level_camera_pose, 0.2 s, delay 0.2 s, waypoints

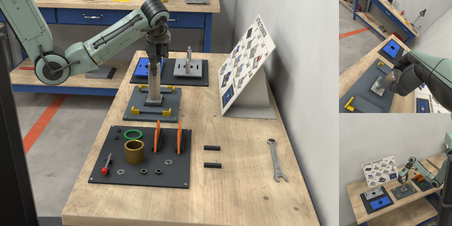R -46 513 1292, 3 100 2, 6 -2 100, 35, tips 19 29 148, 31 84 150, 8 82 150, -13 52 68. Base. Camera 1512, 1 47 88, 100 -1 0
R488628573503600502506498600035t500500500i500500500m500500500r500500500 B500500500

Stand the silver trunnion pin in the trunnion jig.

R488630573503600502507498600020t502531491i497482495m500488495
